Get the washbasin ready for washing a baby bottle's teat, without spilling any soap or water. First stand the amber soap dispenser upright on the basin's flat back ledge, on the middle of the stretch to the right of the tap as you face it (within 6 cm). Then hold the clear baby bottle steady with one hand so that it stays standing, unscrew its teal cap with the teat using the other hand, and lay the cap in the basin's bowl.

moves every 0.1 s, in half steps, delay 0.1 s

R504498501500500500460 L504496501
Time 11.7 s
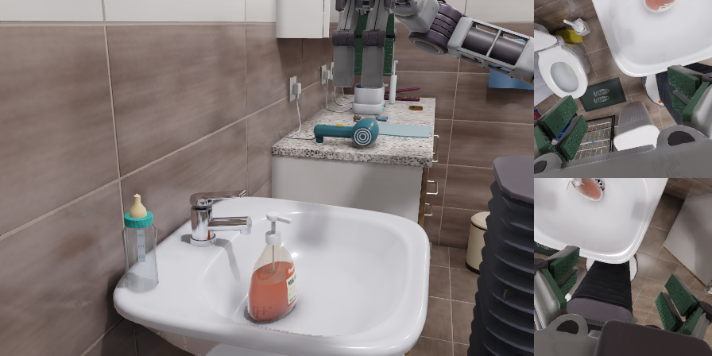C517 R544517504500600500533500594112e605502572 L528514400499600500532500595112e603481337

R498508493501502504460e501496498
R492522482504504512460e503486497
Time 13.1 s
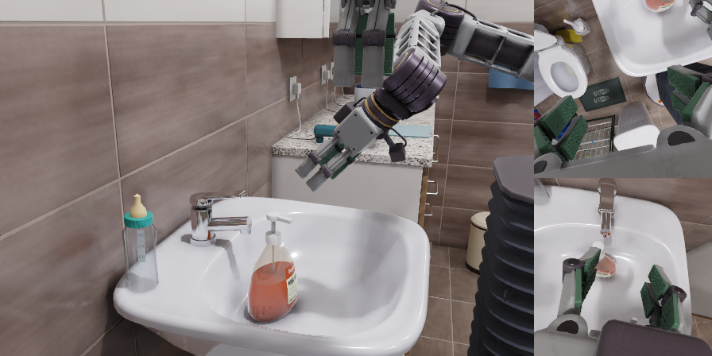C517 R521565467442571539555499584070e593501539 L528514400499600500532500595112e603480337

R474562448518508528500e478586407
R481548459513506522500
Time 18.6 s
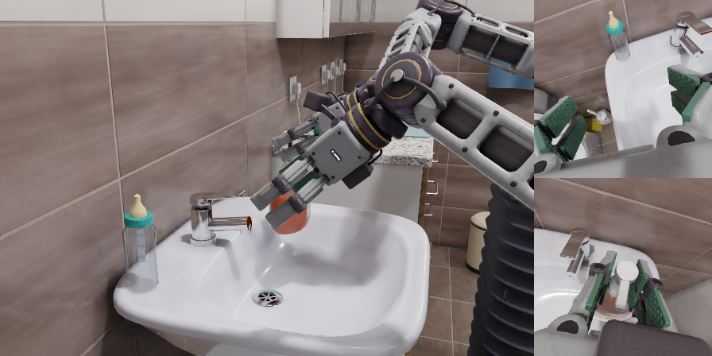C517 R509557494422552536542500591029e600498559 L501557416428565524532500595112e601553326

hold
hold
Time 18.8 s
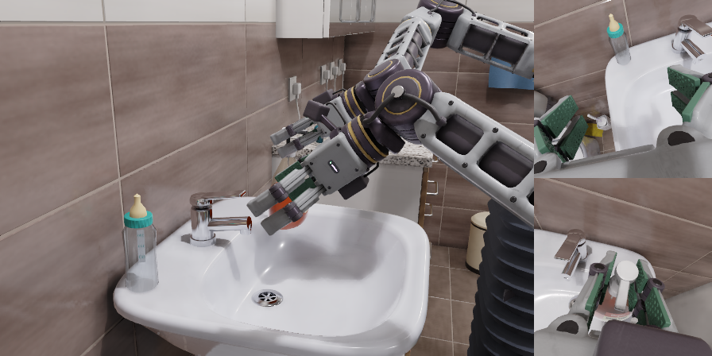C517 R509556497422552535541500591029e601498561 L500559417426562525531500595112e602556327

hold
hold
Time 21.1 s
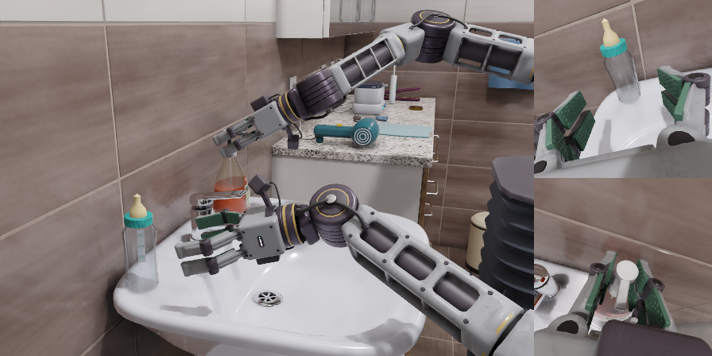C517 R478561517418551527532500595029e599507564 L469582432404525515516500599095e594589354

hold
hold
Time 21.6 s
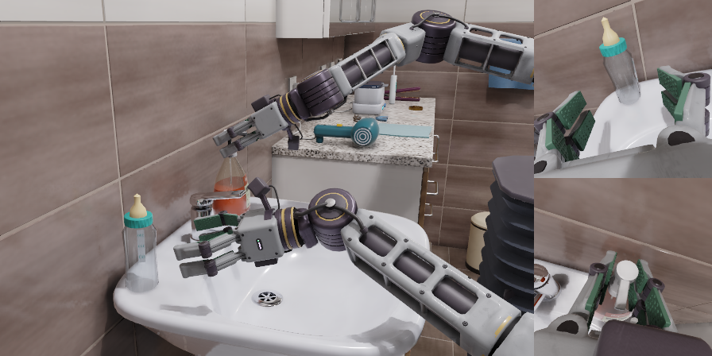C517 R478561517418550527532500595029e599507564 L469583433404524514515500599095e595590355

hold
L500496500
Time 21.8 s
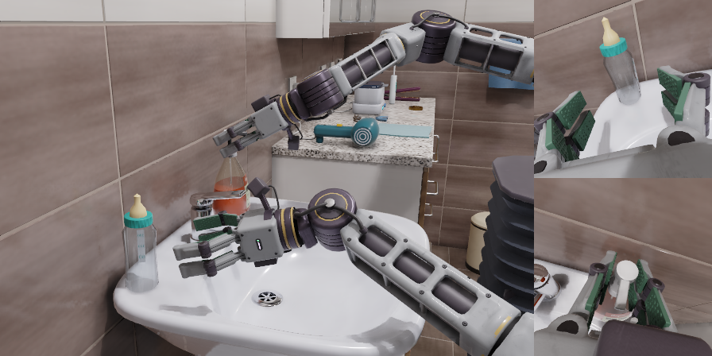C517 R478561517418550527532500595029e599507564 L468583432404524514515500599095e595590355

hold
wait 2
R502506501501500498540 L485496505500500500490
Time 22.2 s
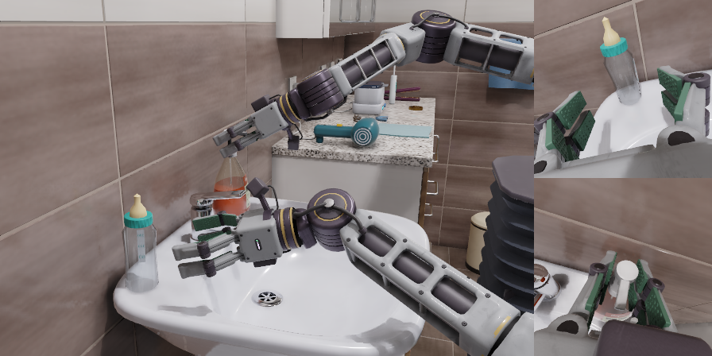C517 R478561517418550527532500595029e599507564 L468583432404524514515500599095e594590355

R502506501501500498540 L464500510500498500480
R502502501498500499538 L446504514
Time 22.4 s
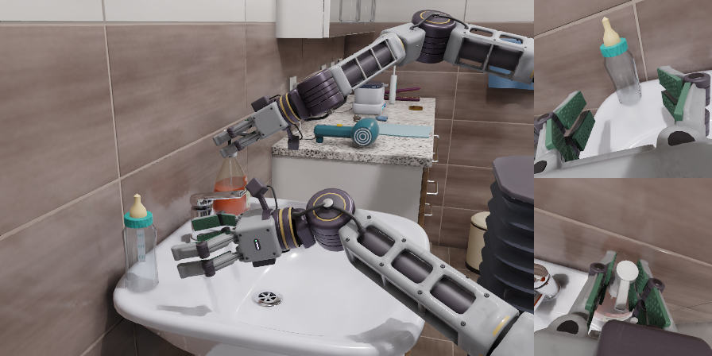C517 R478562516418551528532500595032e599507564 L467583433404524514515500599094e594590356

R506496500 L439506516500498500500
R518486496 L444506514
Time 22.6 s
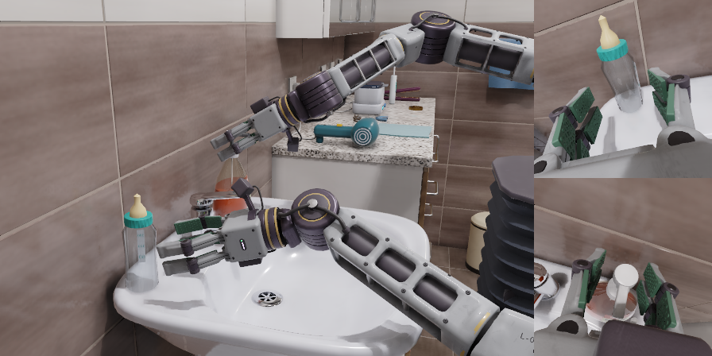C517 R478562517418551527532500595067e599507564 L460584434404524513514500599075e590591361

R535476491 L452506510e467492533
R557462484 L459506506
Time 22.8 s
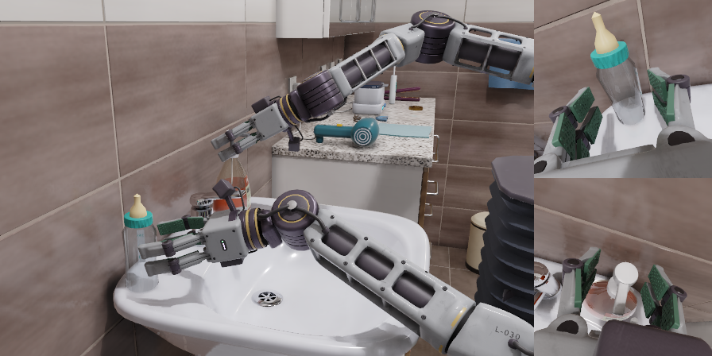C517 R479562516418551527532500595070e600506565 L453585435404525513513500599075e586591365

R574450478498502499500 L466506505499500502460
R582444474488508498500 L483504505500500500460
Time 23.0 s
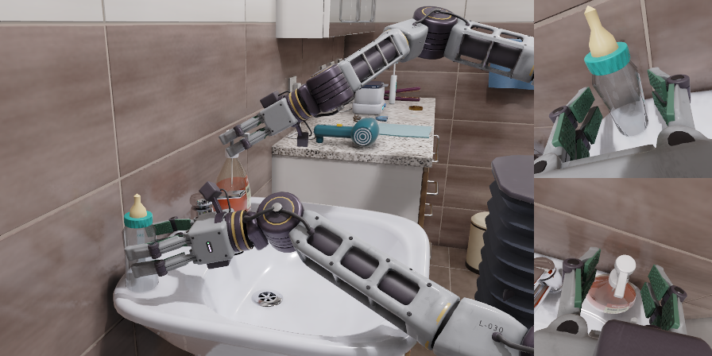C517 R483559515418551527532500595070e602503567 L449585436404524513513500599075e583590368

R581440470476514496500 L497498501500500500460
R573446469459526489500 L503496499500500500473
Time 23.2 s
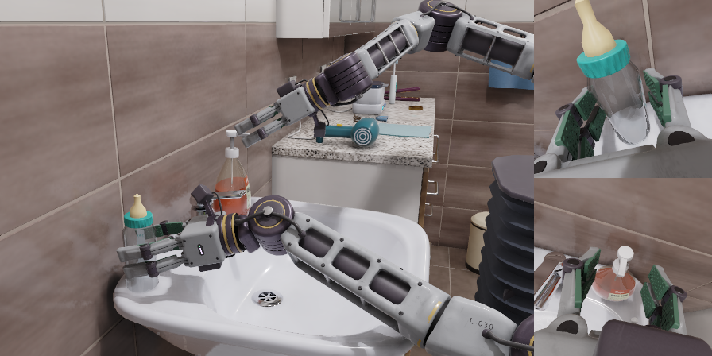C517 R493552511419552527534504594070e605499570 L446587436404524513513500599057e582590370

R564452470448536485500
R547464477452534487500
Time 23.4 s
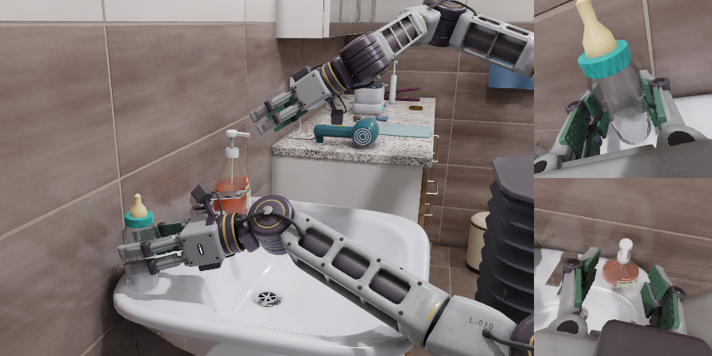C517 R501546508423558526542516589070e607497572 L446587436404524513513500599049e582590370

R532474482464528489500
R518486492481518493500
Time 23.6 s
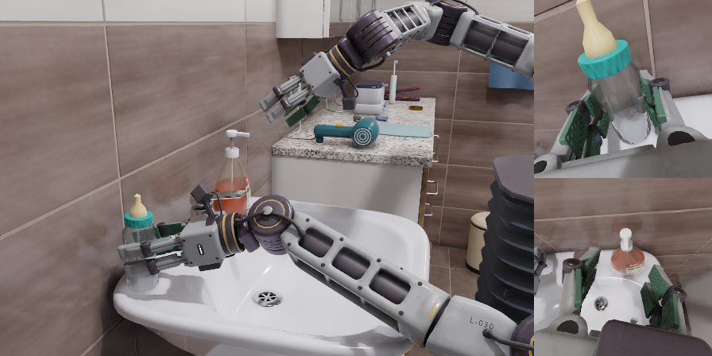C517 R507542505429567523554529579070e607497572 L446587436404524513513500599049e582590370

R508494496494506498500
hold
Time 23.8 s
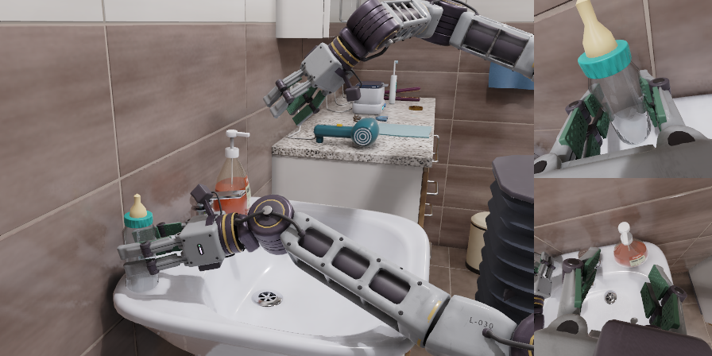C517 R509541504433570523560534572070e607497572 L446587436404524513513500599049e582590370

hold
R506496500487510500505 L504490501
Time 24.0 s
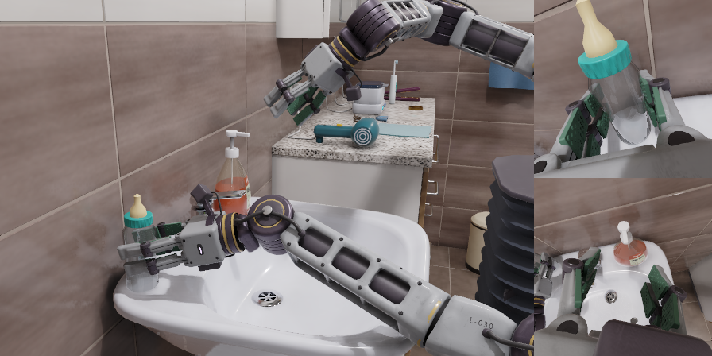C517 R509541503433571523561534572070e607497571 L446587436404524513513500599049e582590370

R510494497475524499500 L504482501
R512492496462540499500 L504468501
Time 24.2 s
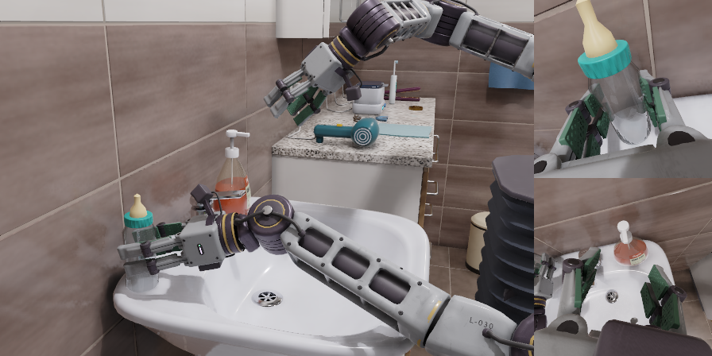C517 R509541503434572522563537569072e607498572 L446586436404525513513500599049e582590370

R513492492454548498497 L504462499
R513494492460542498500 L504466499
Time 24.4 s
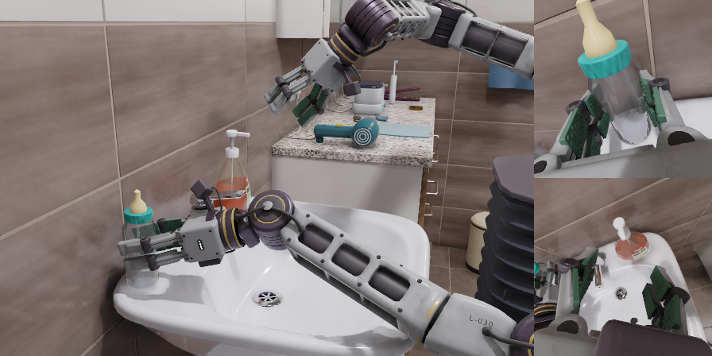C517 R510540503437575522572545553075e606499571 L446584436404524512513500599049e581589369

R510496495473532499500 L504476499
R507496498485518499500
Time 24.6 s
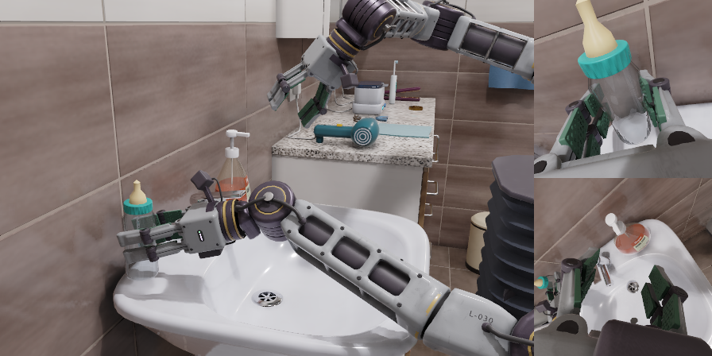C517 R511540502441579520580551533072e605501571 L446580436404524513513500599049e580588369

hold
hold
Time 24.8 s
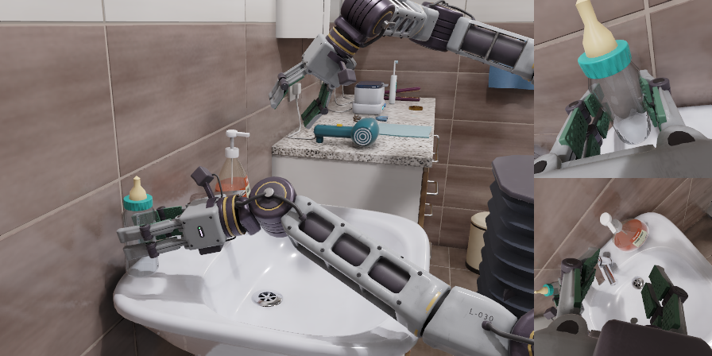C517 R511540501443580519582552523072e605501570 L447579436404525513513500599049e580588368

hold
hold
R505498498488516498500 L525494503498504499500
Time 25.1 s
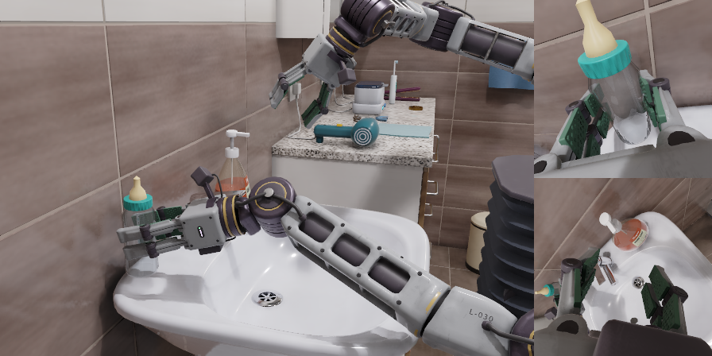C517 R512540501443580519582552523072e605501570 L446579436404524513513500599049e580588368

R509498493474534495500 L551494506498510499500
R514496484460552492500 L578496507501516498500e532490441
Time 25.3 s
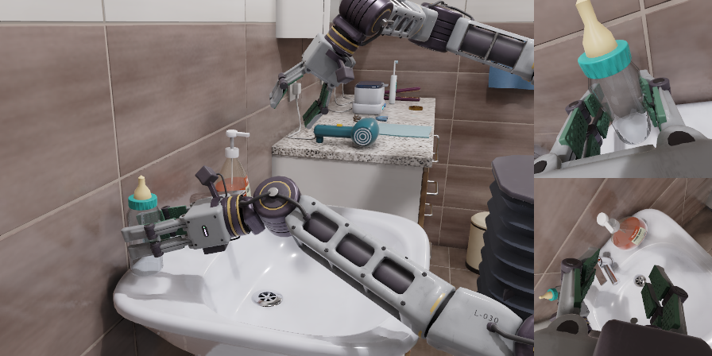C517 R512540501446582519584552512072e604501570 L450579436404525515515500599049e581587367

R516496480453568489500 L598496512501522498500e542480426
R516498478453578489500 L606496519499526497500
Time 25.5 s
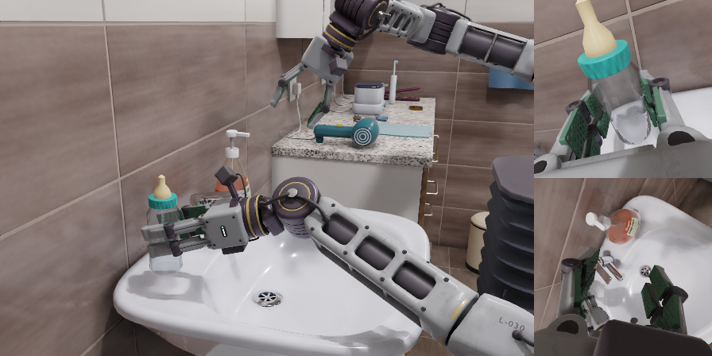C517 R513540499453587516586549485072e603503568 L459579437406525521522500598049e585587361

R515498478457580489500 L606494526499528497500
R515498478462580488500 L603496533500530500500
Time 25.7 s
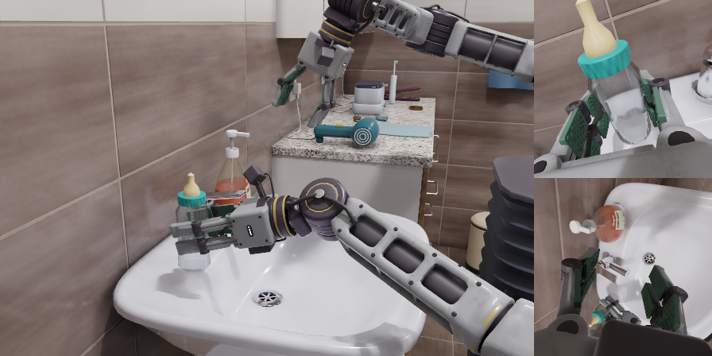C517 R515540496461591513578540452072e601504566 L471579439408526530531500595049e590584352

R515500478465578490500 L597496537500530500500
R513498475469580491500 L598496542500532500500
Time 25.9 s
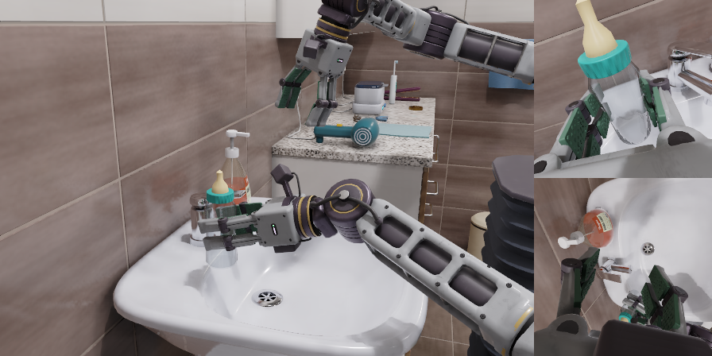C517 R516540494468594512566531432072e599505562 L479579442411526538539500592049e595581345

R513498475473580492500 L596496546500532500500
R513498475476580491500 L592496551500532500500e509454463
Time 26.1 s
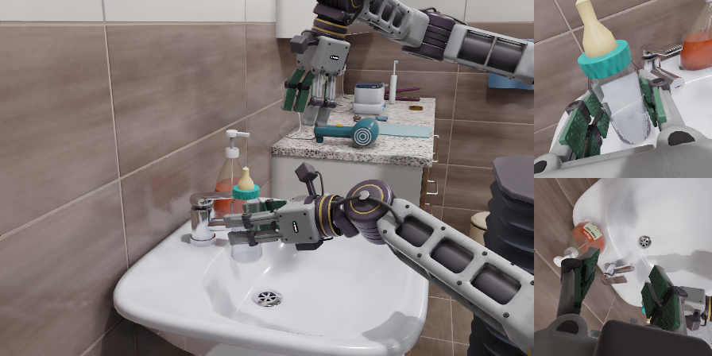C517 R517540490476597509536517408072e597506559 L492579448418526550552500585049e598576340

R513498475477580492500 L589496554500534500500
R511500474482580491500e492492469 L584496556500534500500
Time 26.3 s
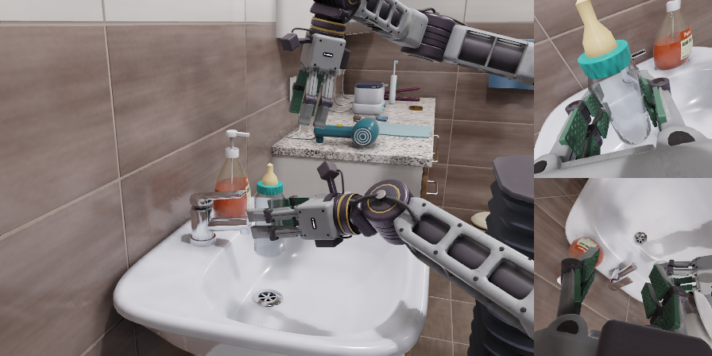C517 R518540488482598506507508401072e596507556 L501579453424526559561501579049e600572336

R513504471484580492500e501460468 L583498558500534500500
R513506471486580493500e510436467 L579496558500534500500
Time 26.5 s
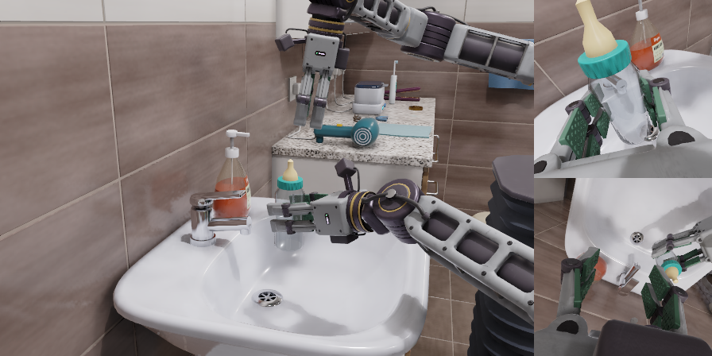C517 R519541484487599505476502403072e595506554 L510579460432526568571501571049e600568333

R511506470488580493500e514430461 L563494549502528501500
R509508469490582492500e515438454 L546496538501522498500
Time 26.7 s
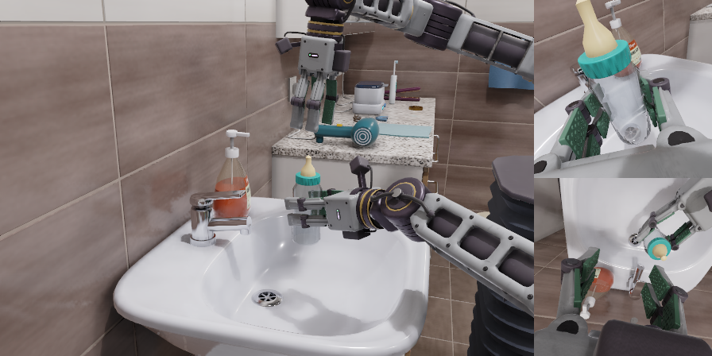C517 R520542481491600503448498414072e596499550 L518579466440526576578501562049e598565332

R509510469492582493500e506462455 L530496524500514500500
R509512469494582494500e497490463 L514496509500506500500
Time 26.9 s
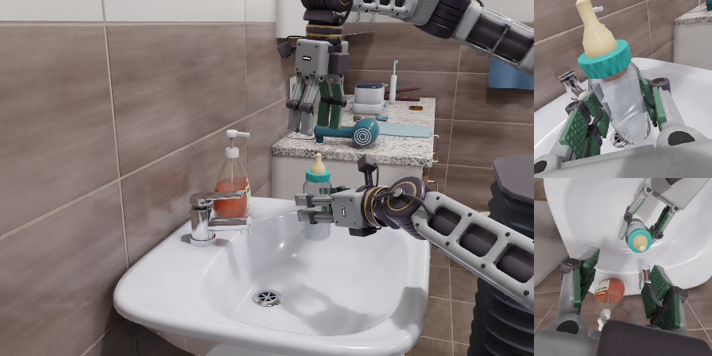C517 R521543477495600502424498435072e598492545 L522579469445526579582500557049e597563332

R509512469494574494500e493504468
R507510475495560496500
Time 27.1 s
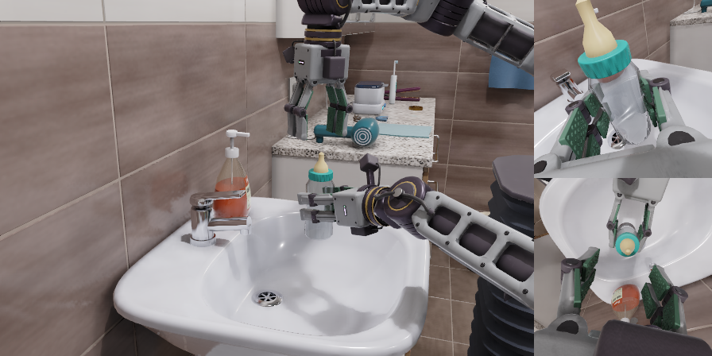C517 R522545473498600501408499461072e598490541 L523579469447526580583500555049e596562332

R507506481498544499500
R505500493500522500500
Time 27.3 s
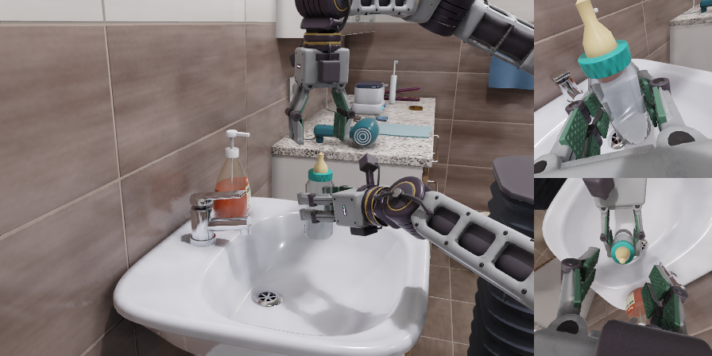C517 R522546471500600500403500477072e597490539 L522579469447526580583500555049e596562332

R504498499 L504496501
hold
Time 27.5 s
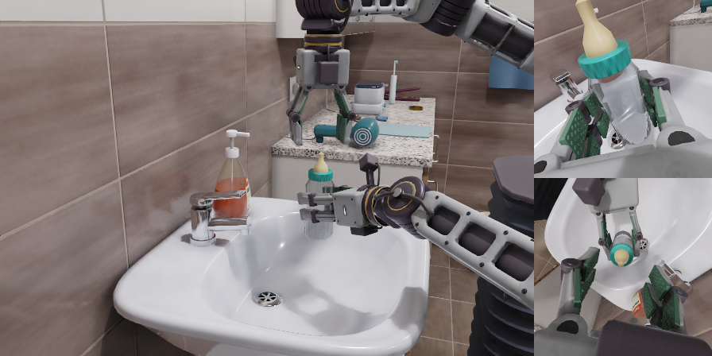C517 R522546470500600500401500487072e597490538 L523579469447526580583500555049e596562332

hold
hold
hold
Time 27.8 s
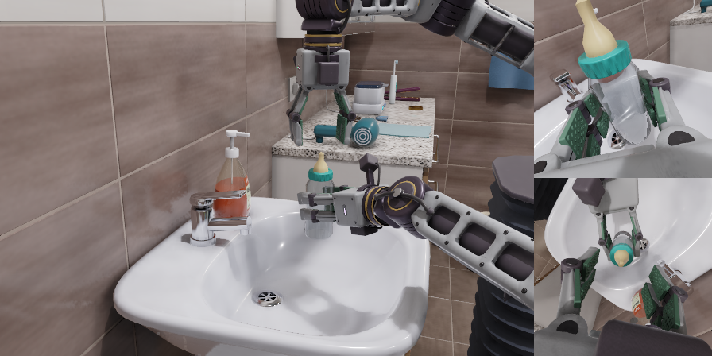C517 R522547470500600500401500486072e597490538 L523579469447526580583500555049e596562332

R504496499 L504498501
hold
hold
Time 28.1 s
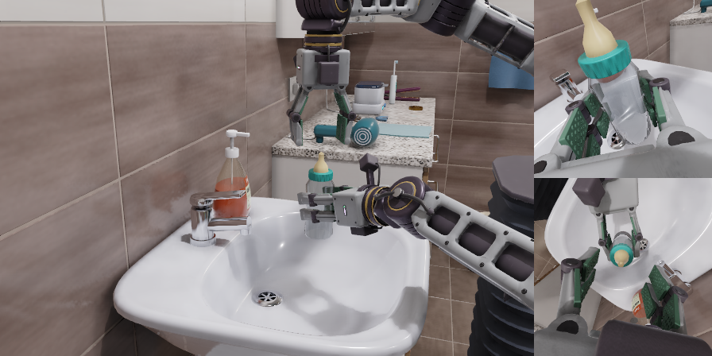C517 R522546470500600500401500486072e597490538 L523579470447526580583500555049e596562332

hold
R503508503500506500493
R504522506498514499488
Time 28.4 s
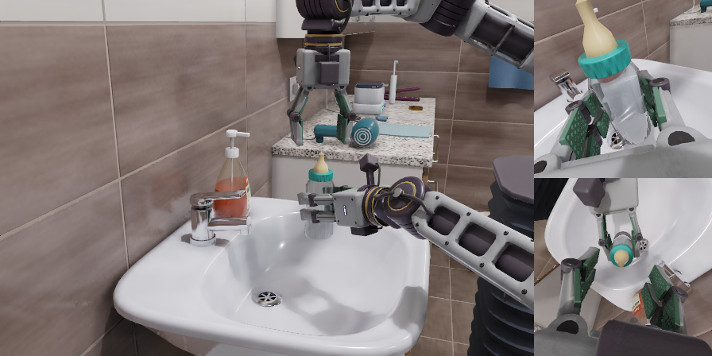C517 R522546470500600500401500486072e597490538 L523579470447526580583500555049e596562332

R506536506498516499500
R506542506500514500500
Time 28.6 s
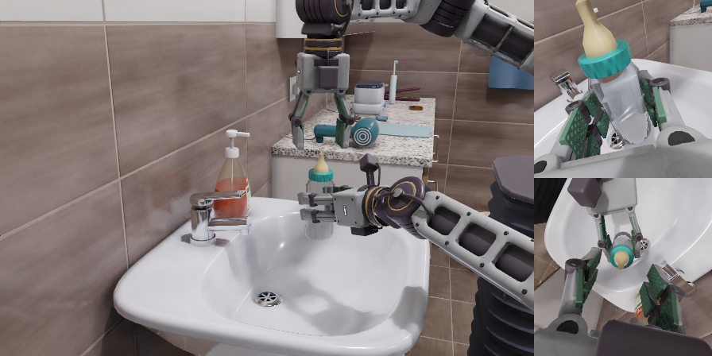C517 R522549470500600500400500492060e597490539 L523579469447526580583500555049e596562332

R505540504
R504534501 L504496501
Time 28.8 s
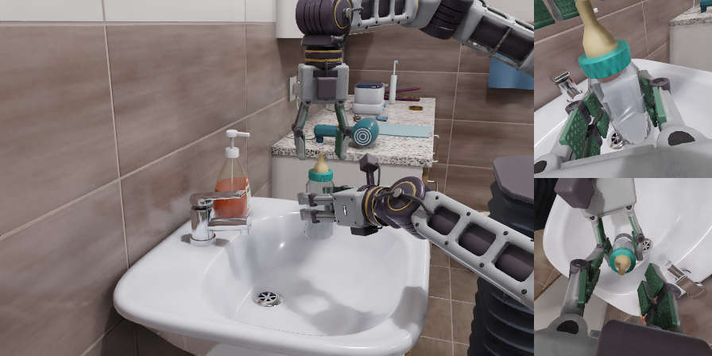C517 R523554471501600500400501497060e596492540 L523579470447527580583500555049e596562332

R504528501
R504520501
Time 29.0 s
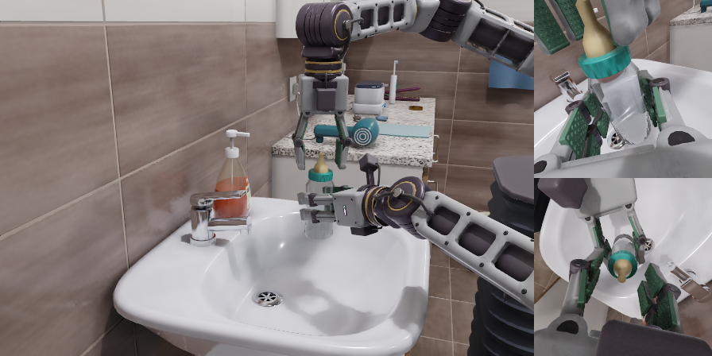C517 R523558471501600500400501498060e596493540 L523579470447526580583500555049e596562332

R504510501
hold
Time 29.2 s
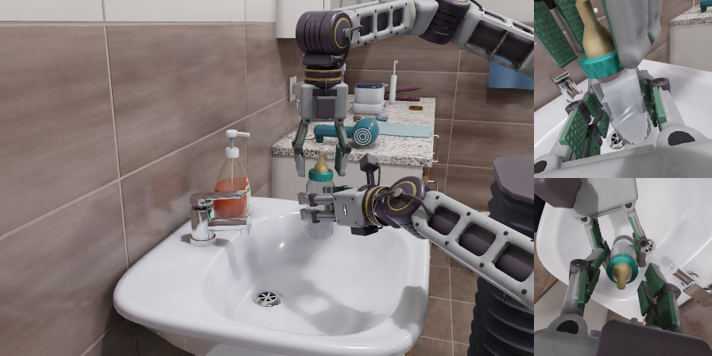C517 R523561471500600500400500498060e595494540 L523579470447527580583500555049e596562332

hold
R503496503500500500468
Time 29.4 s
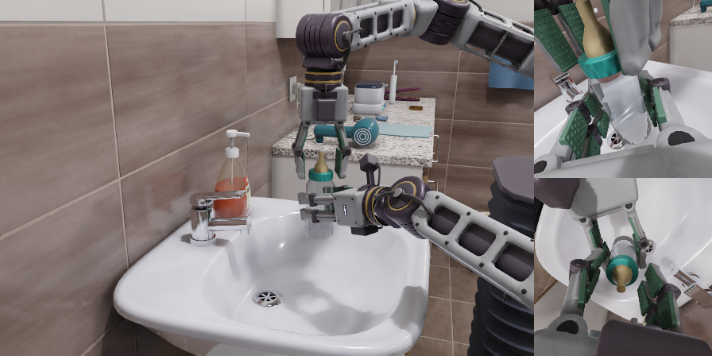C517 R523562470500600500400500498060e595495540 L523579470447526580583500555049e596562332

hold
hold
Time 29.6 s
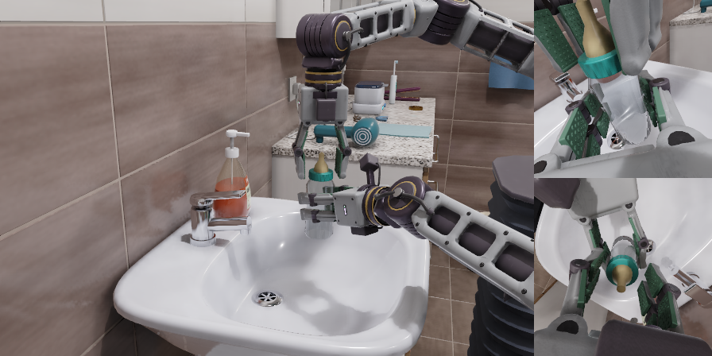C517 R523562471500600500400500498058e595495540 L523579470447526580583500555049e596562332

hold
R502496501
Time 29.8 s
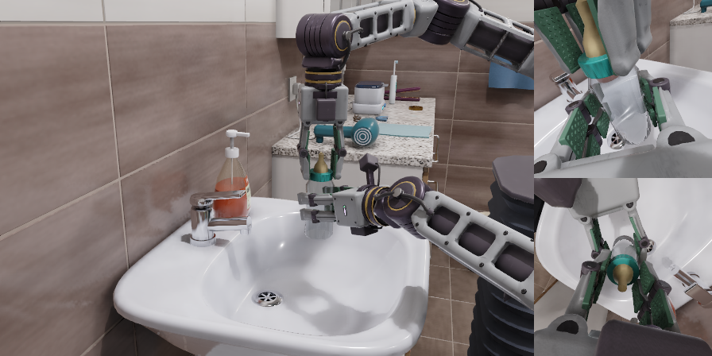C517 R523562471501600500400501498042e595494541 L523579470447527580583500555049e596562332

hold
hold
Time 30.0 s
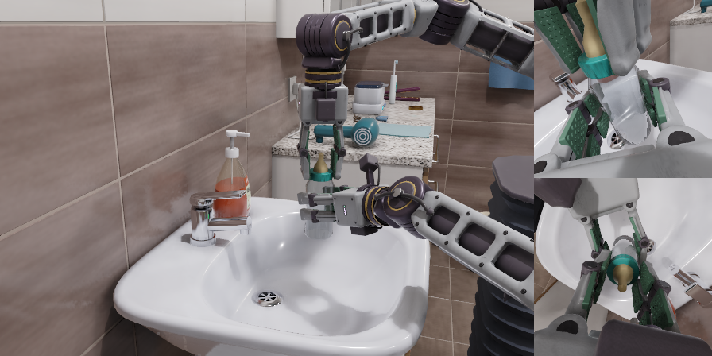C517 R523562471501600500400501498042e595495540 L523579470447527580583499556049e596562332

hold
R502498501499470502500
R502498501499438502500
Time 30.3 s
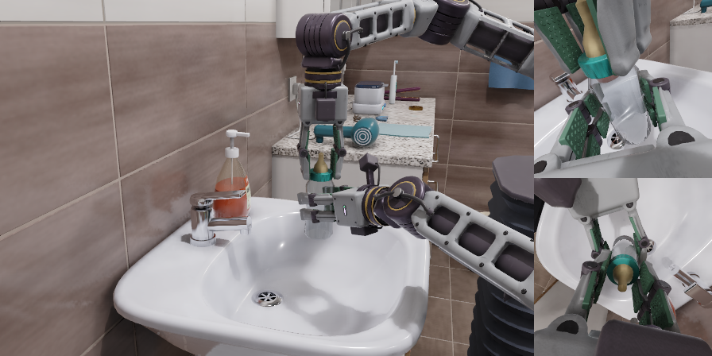C517 R523562471501600500400501498042e595495540 L523579470447527580583499556049e596562332

R502498501500420500500e492528505
R504496501500414500500
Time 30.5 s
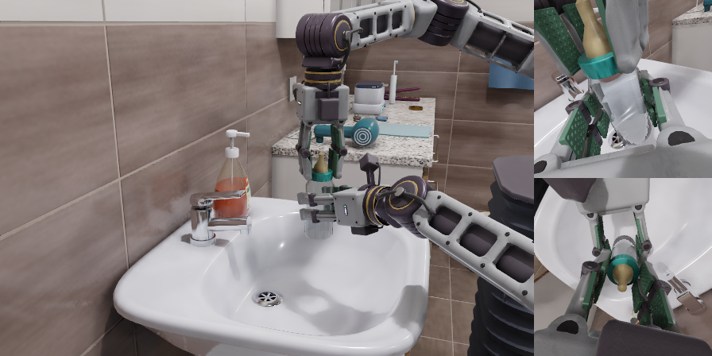C517 R523562471500600500403500477042e595496541 L522579470445527579582500557049e596564333

R504498501499414502500
R502498501499416502500 L502498501500504500500
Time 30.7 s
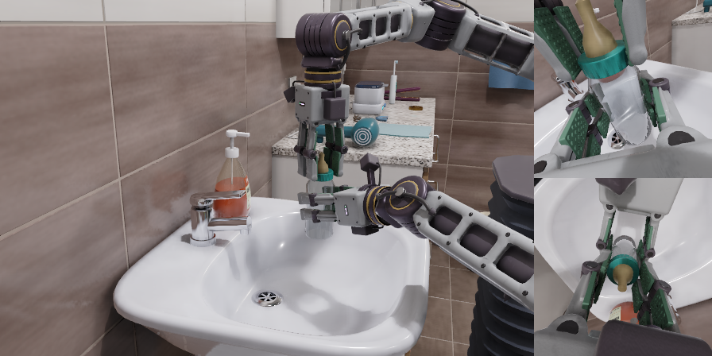C517 R523562471501600500415501448042e594498542 L523579470446526580583500556048e596563333

R502496501500418500500
R504496501500416500500
